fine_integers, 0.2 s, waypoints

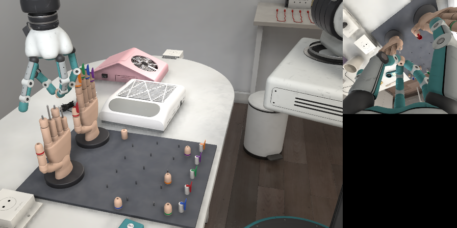R 598 405 239, -1 0 -100, -94 -34 1, 12, tips 0 -11 145, 89 -29 145, 10 13 146, -9 11 146, -94 -31 143. Camera -13 907 598, 44 -74 -50, -86 -51 -1
59769,40462,23946,25618,-18063,-84,1170,0,-1090,14525,8895,-2855,14477,981,1328,14552,-857,1124,14615,-9427,-3071,14333

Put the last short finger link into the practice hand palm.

59800,40520,22815,25672,-18101,-32,955,0,1583,12443,8907,-2849,14469,-599,-759,12771,746,-1067,12718,-9393,-3058,14353
